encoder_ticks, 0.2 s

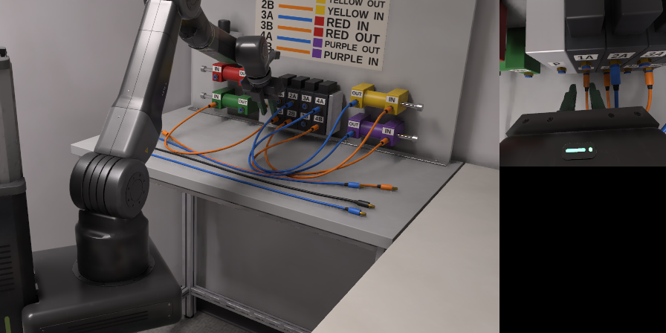R joints -44 44 66 -7 40 12, 615 431 83, 41 29 -87, 59 -81 0, 24. Torso joints 366. Base. Camera -150 -1106 565, 39 85 -36, 91 -41 4
1542,2545,2802,1973,2506,2189,24,366,0,0,2048

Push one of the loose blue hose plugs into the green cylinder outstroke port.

1528,2488,2830,2029,2531,2085,24,366,0,0,2048
